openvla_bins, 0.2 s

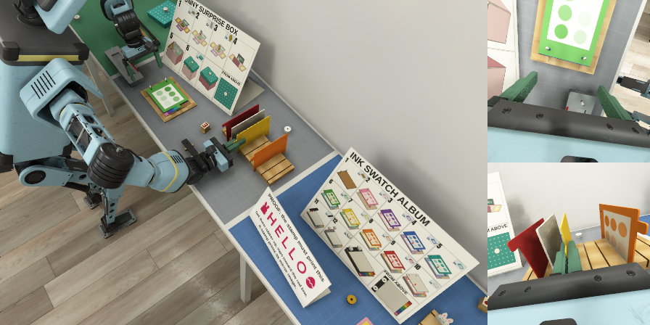R -9 -76 1348, 80 -50 32, 60 68 -43, 1. L -383 -359 1533, 15 69 71, -79 52 -33, 110. Base. Camera 1168, 0 -54 -84

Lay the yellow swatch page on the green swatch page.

128 123 120 128 128 128 1 128 128 128 128 128 128 255 128 128 128
